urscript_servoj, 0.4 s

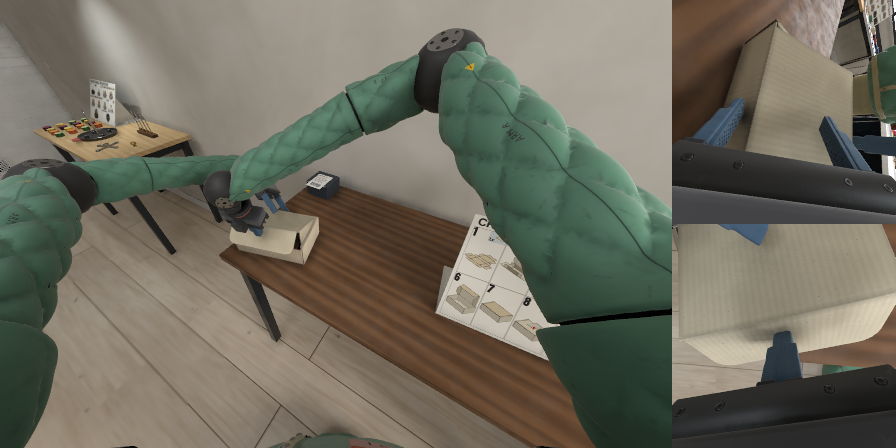R joints 109 -2 -115 101 -93 69 -62, 656 248 137, 30 -8 -95, -26 -97 0, 0. L joints 88 39 -108 73 -31 91 -63, 806 212 106, -63 -56 -54, -73 20 65, 90. Torso joints 661. Base. Head 0 41. Camera 149 5 627, 74 0 -67, 0 -100 0
servoj([1.8976, -0.0419, -2.0135, 1.7588, -1.6249, 1.2090, -1.0869]) # right
rq_move(255) # right
servoj([1.5441, 0.6839, -1.8902, 1.2811, -0.5444, 1.5899, -1.1049]) # left
rq_move(46) # left
set_torso([0.661])
set_base([0.000, 0.000, 0.0000])
set_head([-0.0002, 0.7209])

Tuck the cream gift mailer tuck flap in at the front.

servoj([1.8970, -0.0403, -2.0220, 1.7500, -1.6279, 1.2023, -1.0948]) # right
servoj([1.5387, 0.6817, -1.8934, 1.2771, -0.5446, 1.5934, -1.1053]) # left
rq_move(47) # left
set_torso([0.665])
set_base([0.000, 0.000, 0.0003])
